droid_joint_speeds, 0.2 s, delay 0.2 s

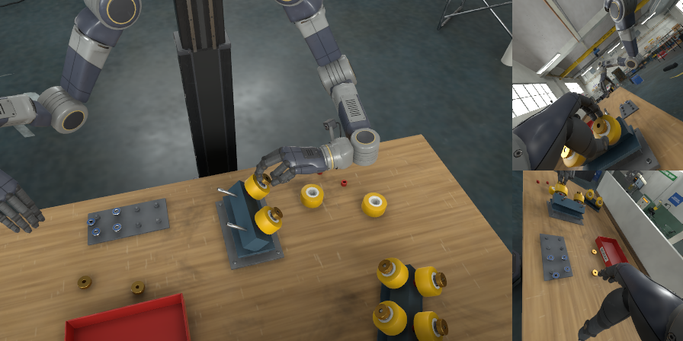R joints 69 44 -19 76 56 -114 -74, 389 -491 153, 0 1 -100, 71 70 0, 96, tips 15 -12 123, 21 106 124, 4 106 125, -13 107 122, -28 104 102. L joints 56 31 -68 78 110 -83 -90, 424 60 125, -1 -71 -70, 3 70 -71, 37, tips 15 -21 124, 24 -73 126, 6 -73 125, -10 -40 66, -22 -39 59. Torso joints 664. Base. Camera 1010 -122 870, -63 16 -76, 25 97 0

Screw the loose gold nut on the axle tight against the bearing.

[0.00, 0.00, 0.00, -0.01, 0.00, 0.01, 0.00, 0.00, 0.000, 0.000, 0.000, 0.000, 0.000, 0.000, 0.000, 0.000, 0.000, 0.000, 0.000, 0.000, 0.000, 0.000, 0.000, 1.19, -0.82, -0.56, 0.71, -1.28, 0.20, 1.64, 0.61, 0.000, 0.000, 0.000, 0.000, 0.000, 0.000, 0.000, 0.000, 0.000, 0.000, 0.000, 0.000, 0.000, 0.000, 0.000, 0.000, 0.000, 0.000, 0.00]
